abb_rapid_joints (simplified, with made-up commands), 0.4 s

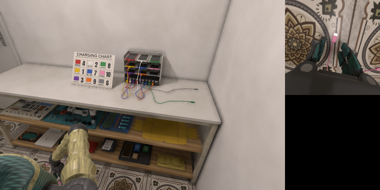R joints 76 -15 33 63 113 35 98, 619 222 59, -9 5 -100, 46 89 0, 48. Torso joints 276. Base. Camera -166 -395 1392, 84 -9 -54, -9 -100 3
MoveAbsJ [75.6,-15.0,32.8,62.7,113.2,35.3,98.2], v10, fine, tool0;
g_MoveTo 48.1;
Set_torso [275.7];
Set_base [0.0,0.0,0.0];

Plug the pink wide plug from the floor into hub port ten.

MoveAbsJ [74.7,-14.9,32.9,61.5,113.3,35.7,97.4], v20, fine, tool0;
g_MoveTo 28.1;
